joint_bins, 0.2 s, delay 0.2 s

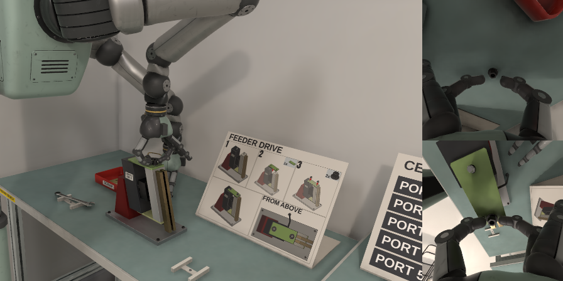R joints 104 18 -127 128 -56 -9 -156, 350 -94 210, 0 0 -100, 98 -18 0, 19, tips 0 -20 129, 23 103 129, 0 17 131, -23 102 129. L joints 74 5 -123 62 -52 2 7, 534 53 24, -2 -1 -100, 82 58 -2, 24, tips 0 22 129, 23 -102 129, 0 -20 131, -23 -102 129. Torso joints 864. Base. Camera -307 -938 598, 70 66 -28, 70 -71 6

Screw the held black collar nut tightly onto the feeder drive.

128 128 128 128 128 128 130 0 128 130 127 128 126 129 128 125 127 128 126 130 128 128 128 128 128 128 128 49 128 128 128 128 128 128 128 128 128 128 128 128 128 128 128 128
